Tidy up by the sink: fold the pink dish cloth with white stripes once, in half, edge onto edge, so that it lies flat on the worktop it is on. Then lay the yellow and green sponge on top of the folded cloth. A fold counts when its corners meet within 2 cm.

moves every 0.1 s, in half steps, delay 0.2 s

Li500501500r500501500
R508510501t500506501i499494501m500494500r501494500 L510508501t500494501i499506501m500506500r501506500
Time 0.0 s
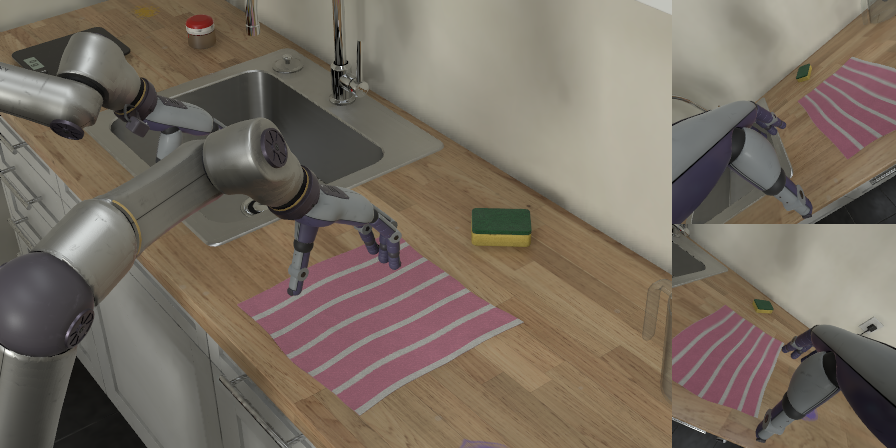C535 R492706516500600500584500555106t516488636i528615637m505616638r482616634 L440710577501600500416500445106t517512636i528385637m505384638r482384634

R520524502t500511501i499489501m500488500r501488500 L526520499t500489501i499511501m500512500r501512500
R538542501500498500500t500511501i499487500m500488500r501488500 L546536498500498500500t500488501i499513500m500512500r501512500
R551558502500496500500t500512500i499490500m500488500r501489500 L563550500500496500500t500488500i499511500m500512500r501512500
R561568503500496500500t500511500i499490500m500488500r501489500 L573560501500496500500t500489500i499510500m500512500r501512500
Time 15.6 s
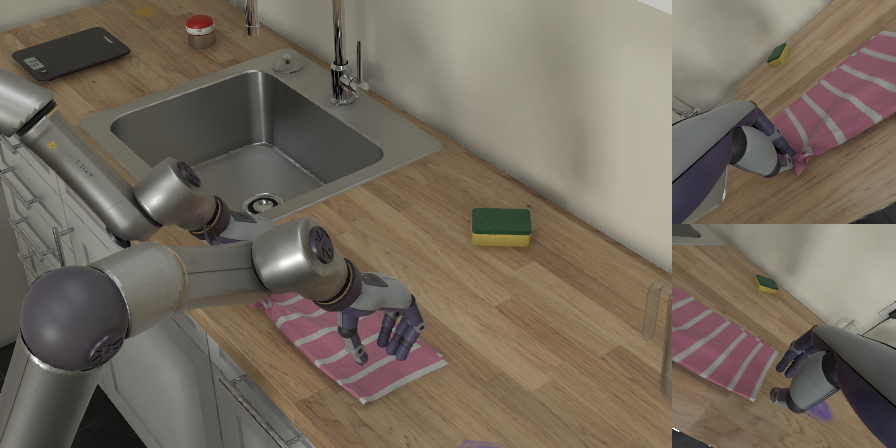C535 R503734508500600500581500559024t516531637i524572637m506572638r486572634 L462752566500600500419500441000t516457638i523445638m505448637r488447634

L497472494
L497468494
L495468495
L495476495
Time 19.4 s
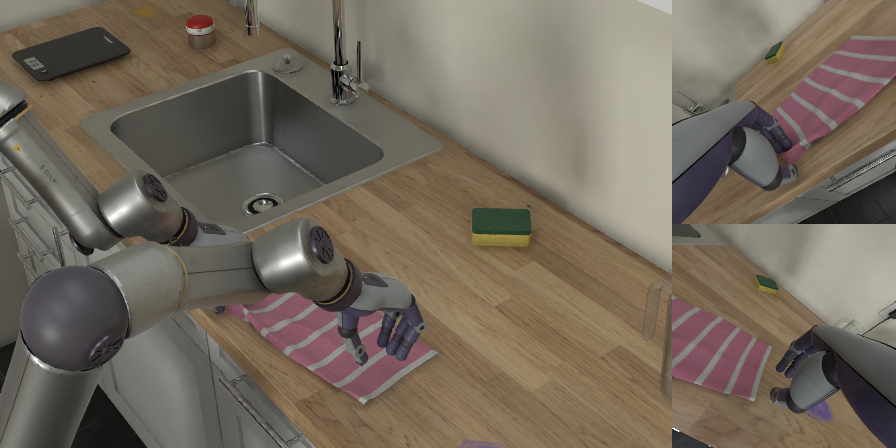C535 R503734508500600500581500559024t516531637i524572637m506572638r486572634 L451752559500600500419500442026t516470637i524428638m506427638r486426634

L496462500
L495456509
L496452521
L496452531
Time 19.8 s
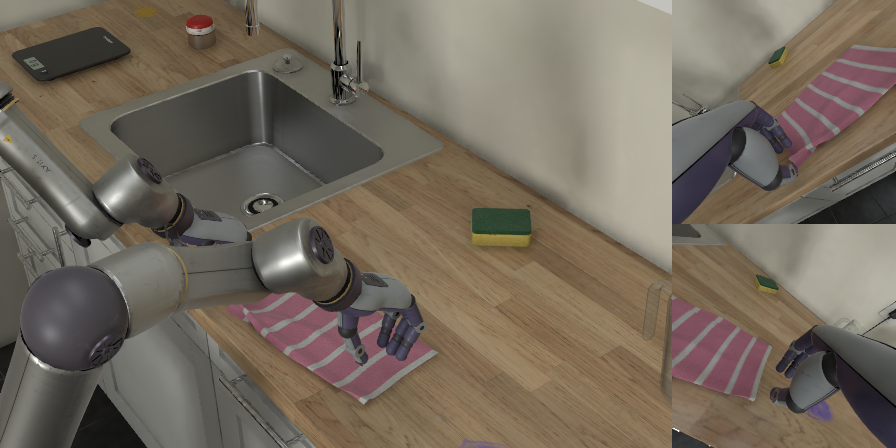C535 R503734508500600500581500559024t516531637i524572637m505572638r486572634 L450745559500600500419500442026t516470637i524428638m505427638r486426634

L497456539
L496464537
L499474526
L500486514
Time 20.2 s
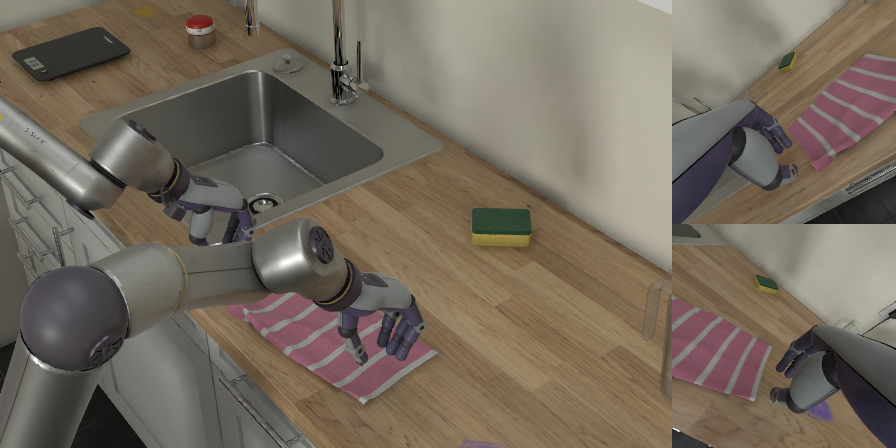C535 R503734508500600500581500559024t516531637i524572637m506572638r486572634 L449736565500600500419500442026t516470637i524428638m506427638r486426634

hold
hold
hold
L501512490497500504500
L503524477493500511500
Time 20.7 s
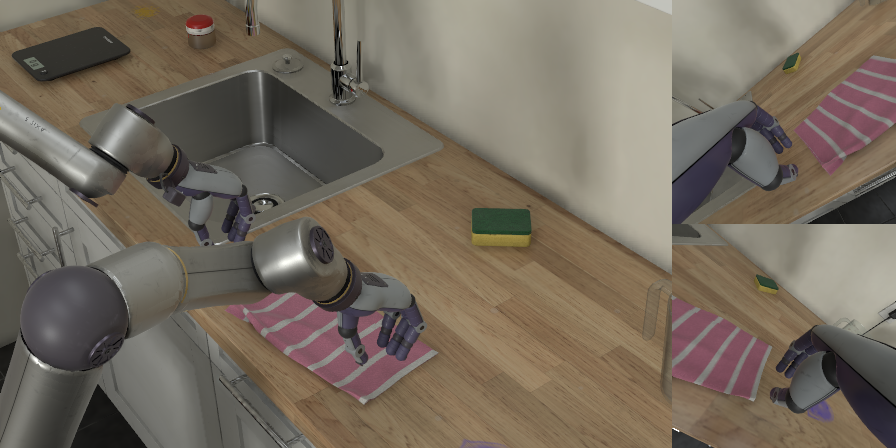C535 R503734508500600500581500559024t516531637i524572637m506572638r486572634 L449732569500600500419500442026t516470637i524428638m506427638r486426634

L506536467490498515500
L507546457486498520500
L507548457486500520500
L503548461486500518500
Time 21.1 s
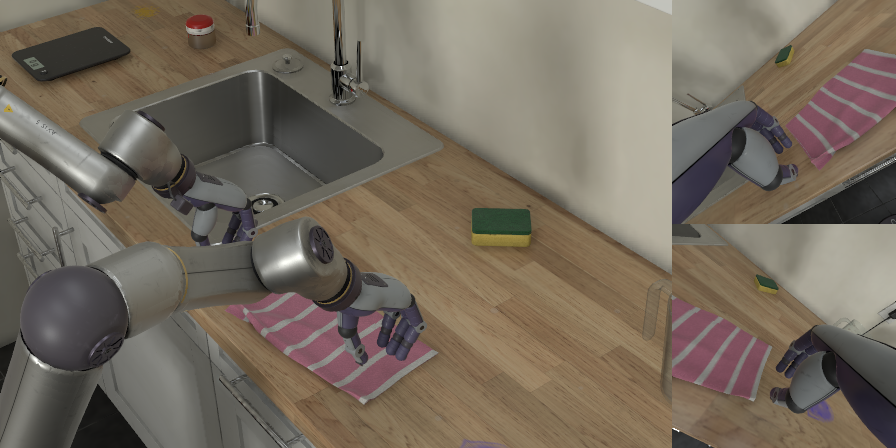C535 R503734508500600500581500559024t516531637i524572637m506572638r486572634 L449737564493600495419491441026t516470637i524428638m506427638r486426634

L499542472491500511500
L494534485
L491524493
L494518497
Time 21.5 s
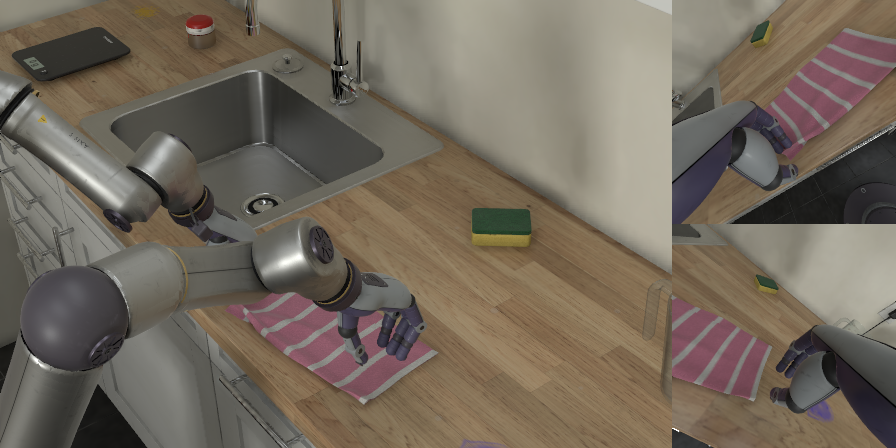C535 R503734508500600500581500559024t516531637i524572637m506572638r486572634 L450747556480597486421476443026t516470637i524428638m506427638r486426634

L496508499
hold
L500500500
hold
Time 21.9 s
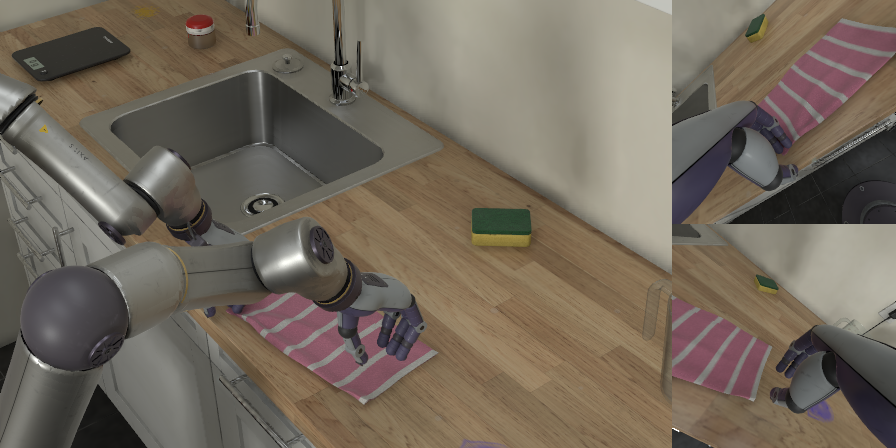C535 R503734508500600500581500559024t516531637i524572637m506572638r486572634 L448751555480597486421476443026t516470637i524428638m506427638r486426634

hold
L500502500
L500504500
L500504500
L500504500
L500506500
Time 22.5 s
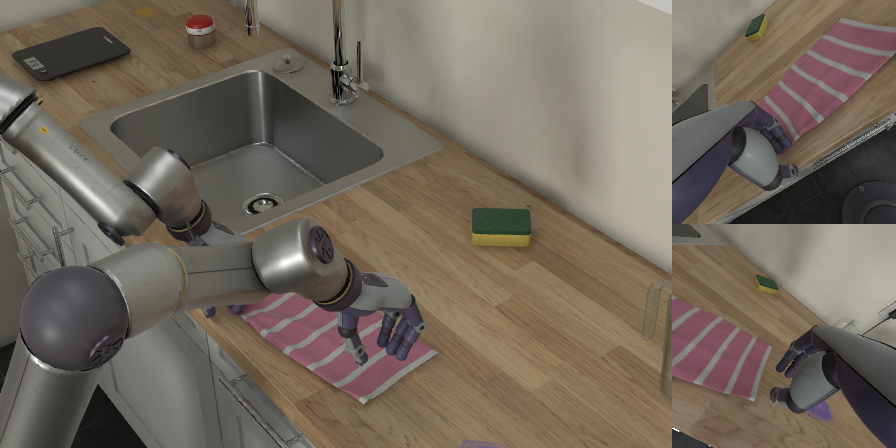C535 R503734508500600500581500559024t516531637i524572637m505572638r486572634 L448751555480597486421476443026t516470637i524428638m506427638r486426634

hold
hold
L500492500
L500482500
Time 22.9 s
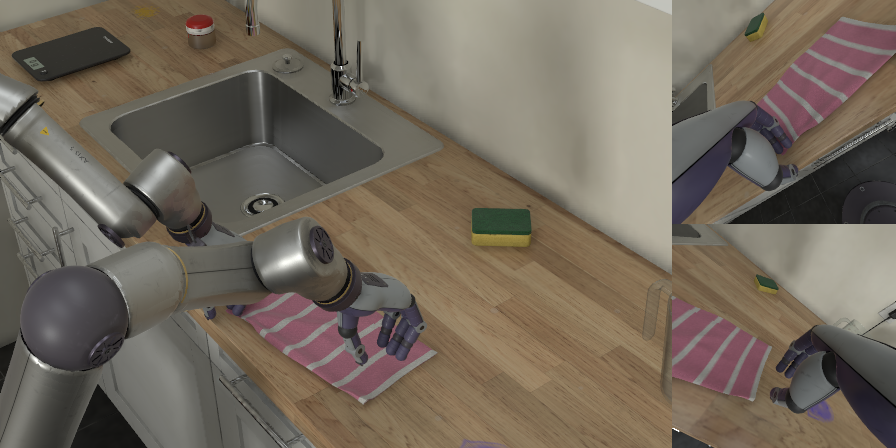C535 R503734508500600500581500559024t516531637i524572637m506572638r486572634 L448752555481597486421476443026t516470637i524428638m505428638r486426634

L500468502
L503458508
L507456523505500491500
L511458539510500485500
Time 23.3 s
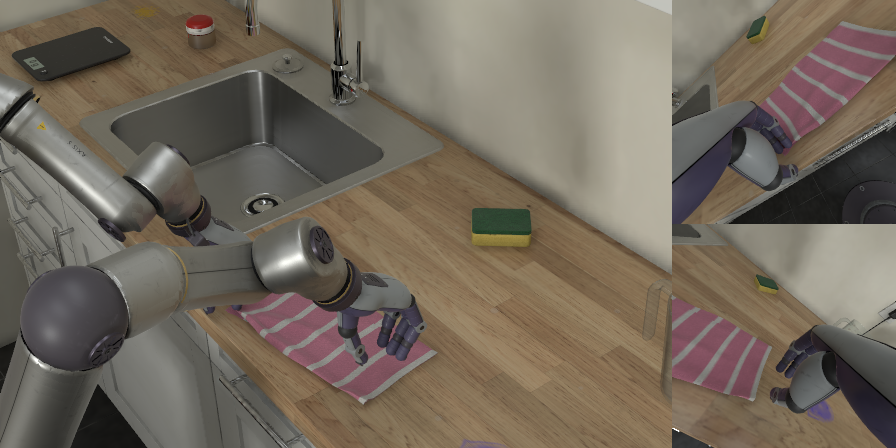C535 R503734508500600500581500559024t516531637i524572637m505572638r486572634 L448748555481597486421476443026t516470637i524428638m505427638r486426634

L514460549514500480500
L516464548516500480500
L511472541512500484500
L507480527509500489500
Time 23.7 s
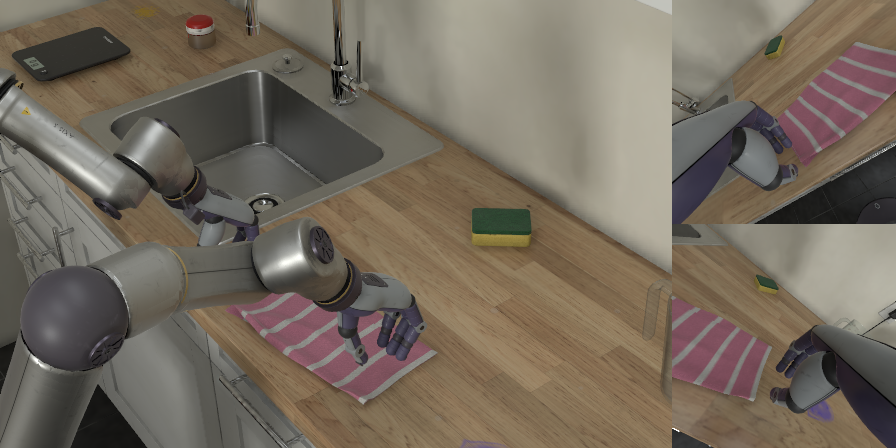C535 R503734508500600500581500559024t516531637i524572637m505572638r486572634 L451739563490599493420488442026t516470637i524428638m505427638r486426634

L504490514505500493500
L500498504
hold
hold
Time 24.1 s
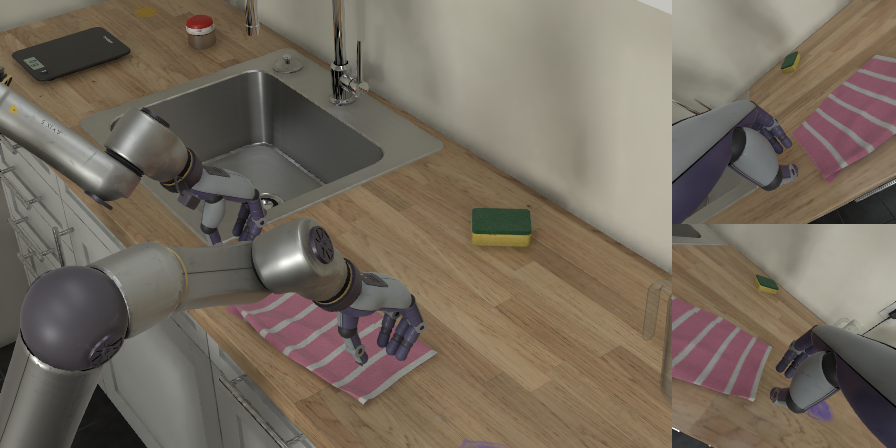C535 R503734508500600500581500559024t516531637i524572637m506572638r486572634 L453734569499600500419499441026t516470637i524428638m505427638r486426634

Li500499500
Lt510494500i501485502m500494502r500499500
Lt538478494i505453496m500472506r499484503
Lt554459479i507433483m500435497r496456501
Lt545443461i507435469m500420479r493427481
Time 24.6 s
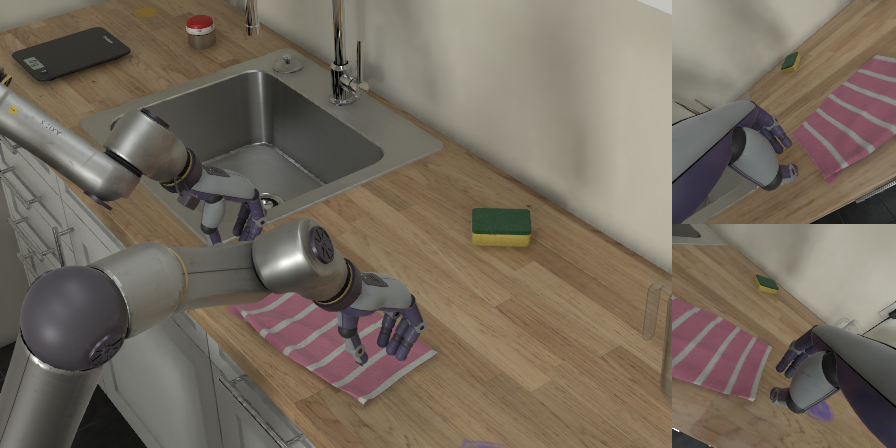C535 R503734508500600500581500559024t516531637i524572637m506572638r486572634 L453735570499600500419499441027t519469637i525424638m506426638r486426634

Lt522454465i505460473m500433466r493431468
Lt507475479i502481483m500468477r495456470
Lt500492493i501490488m500484482r498482482
Lt497496499r499494492
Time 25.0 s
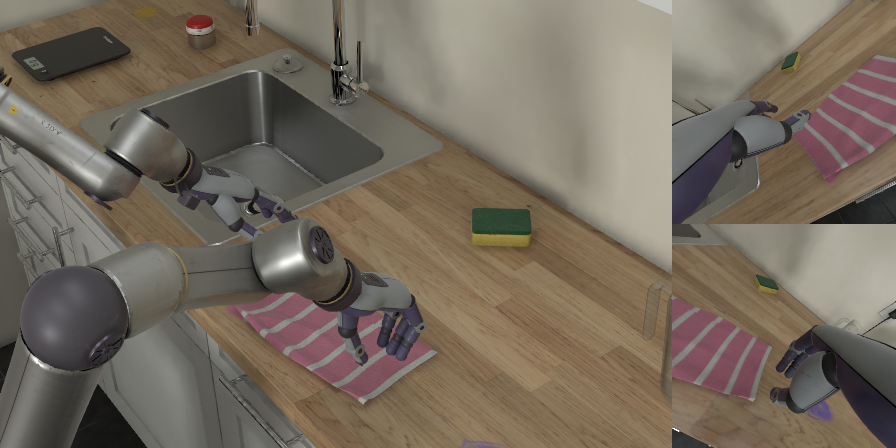C535 R503734508500600500581500559024t516531637i524572637m506572638r486572634 L453735570499600500419499441052t577415604i533348613m506343624r479355621

Lt497497498m500495494
R499496492 L512502503502500498500i499506507m500510512r501506507
R497488478 L533504508503502496500t500499498i499511512m500514516r501511513
R495478460500502500500 L560508515503504494500i499511512m500513514r501511512
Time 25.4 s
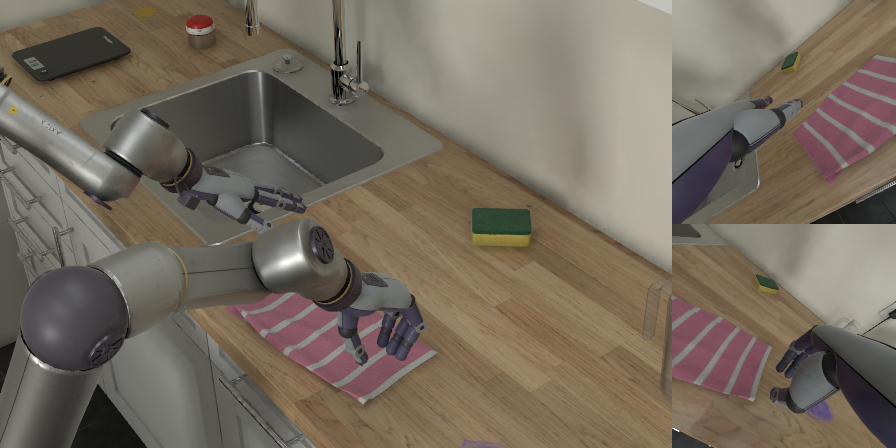C535 R503734508500600500581500559024t516531637i524572637m506572638r486572634 L453735570499600500419499441056t576406597i534339602m506328607r477337603

R491470443 L583512520505506489500i499512512m500515512r501513512
R490466435500502500500 L597514522508506487500i498518514m500518513r502516512
R490462431500504500500 L602514524508506485500i500501500m500501500r500501500
R490464433 L602516526508508485500t499499500i500502501m500505503r500504503
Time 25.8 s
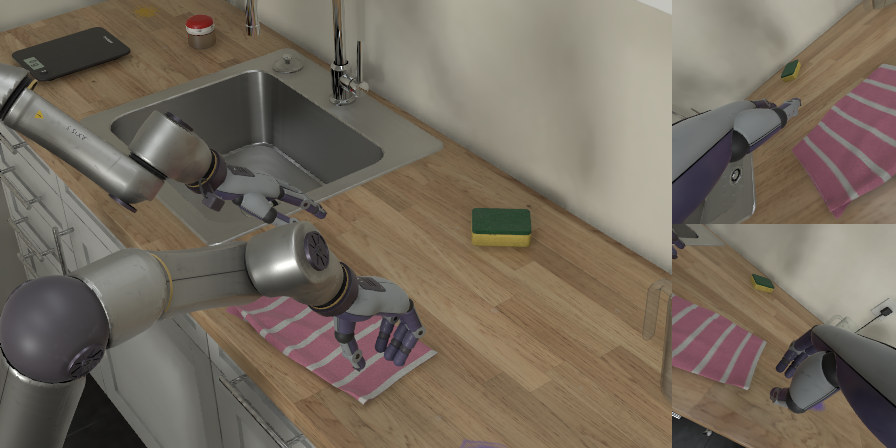C535 R502730500500600500581500558024t516531637i524572637m505572638r486572634 L466736573504600502418505444040t576404595i532351616m505343624r479349617

R490464433498502502500 L602514526508508485500t496497499i499506504m500509505r501509506
R493468440498502502500 L604514524508508485500t494496498i499513509m500516510r502515510
R494476454 L604514526508506483500m500513507
R497486472 L604514526508506483500t503502501i500502501m500498499r500501501
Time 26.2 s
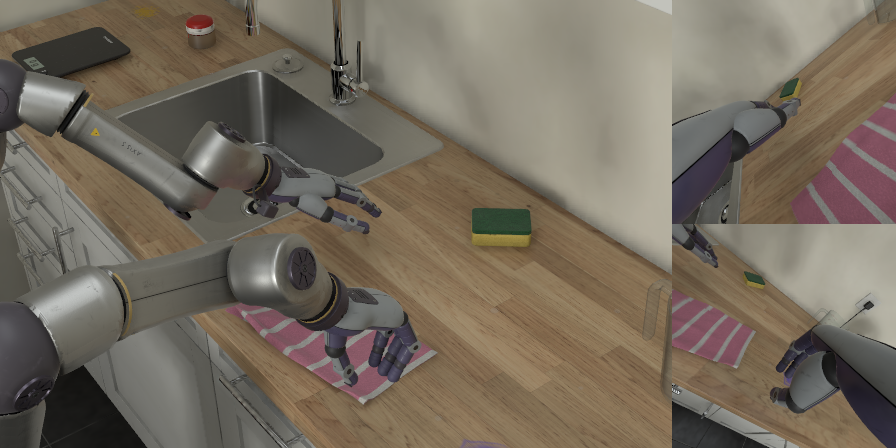C535 R499721485500600500583500556024t516531637i524572637m506572638r486572634 L489739578514599508416516449030t575403595i531359622m506354632r480359624

R499494488 L602514526508508485500
R500498498 L604514526508508485500
L604514524508508485500
R500500500500502500500 L593512523508506485500
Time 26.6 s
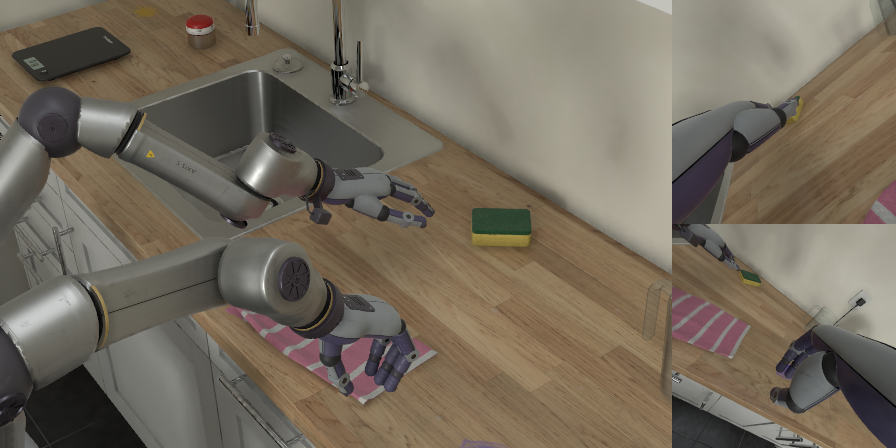C535 R498718478500600500583500556024t516531637i524572637m505572638r486572634 L509742583524596512415526454020t573401594i530368628m506362636r481367629

L571508518506504487500
L546504513
L521500506501502496500
hold
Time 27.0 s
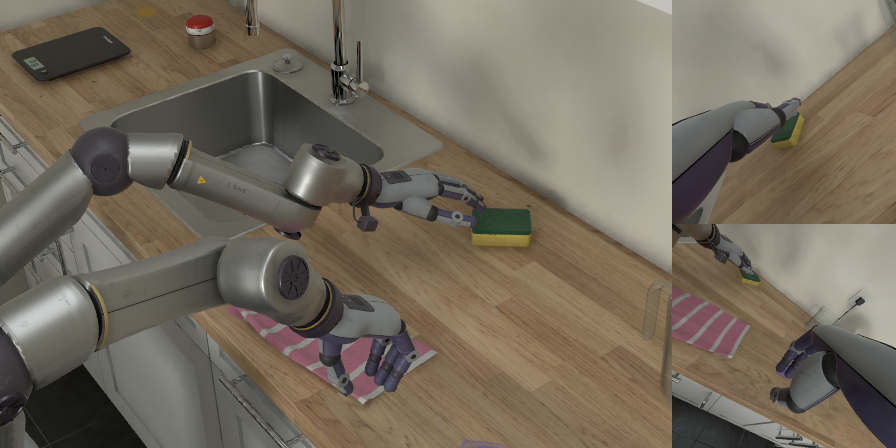C535 R498718478500600500583500555024t516531637i524572637m506572638r486572634 L531745588534593516416537460024t575403595i530366627m505358634r481366629

hold
L502500500
L506506501
L514514502
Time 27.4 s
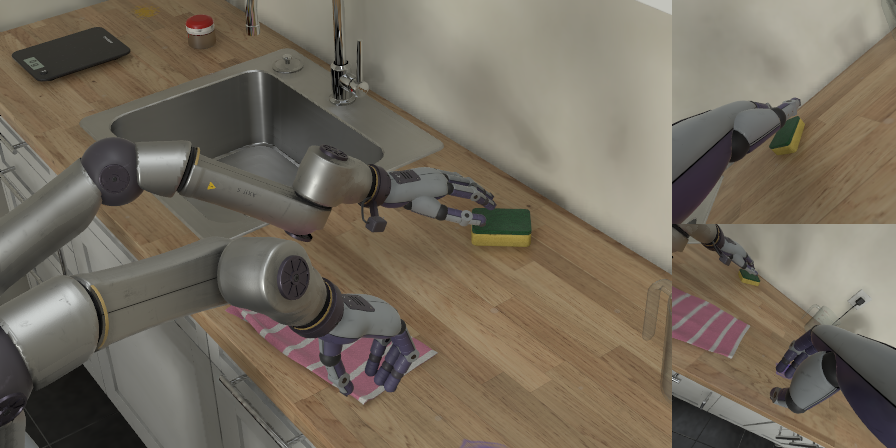C535 R498718478500600500583500555024t516531637i524572637m506572638r486572634 L534745589535592516416539462024t575403595i530366627m505358634r481366629

L523524505
L531532508
L531536506
L521534504
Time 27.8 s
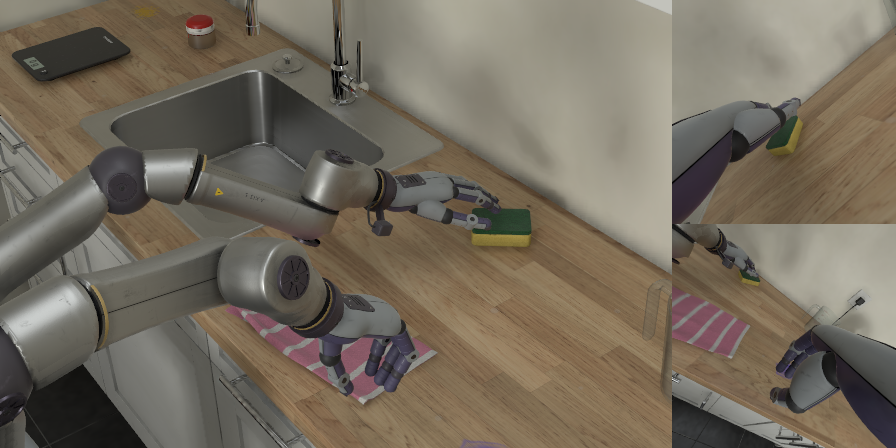C535 R498718478500600500583500555024t516531637i524572637m505572638r486572634 L536748590535592516416539461024t575403595i530366627m505358634r481366629

L502526502
L485518496
L469510490
L458506487500500500500
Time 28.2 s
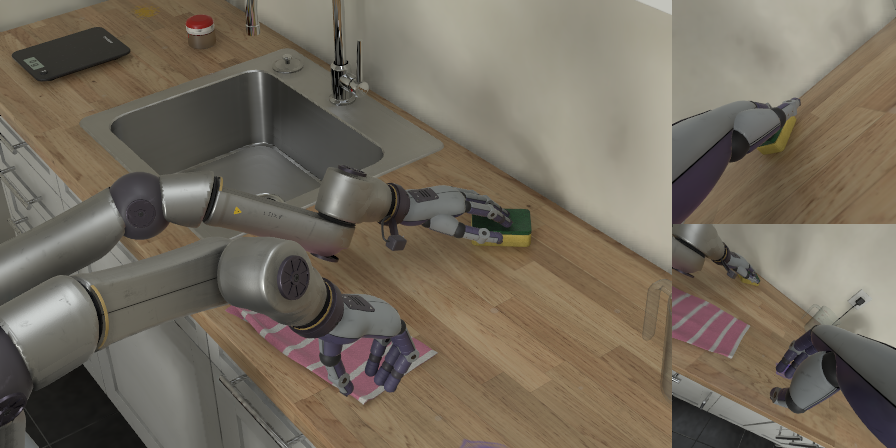C535 R498718478500600500583500555024t516531637i524572637m505572638r486572634 L540756591535592516416539461025t575403595i530366627m505358634r481366629

L452502484
L449502482m500503502r500501500
L449502482
L452502484m500503502
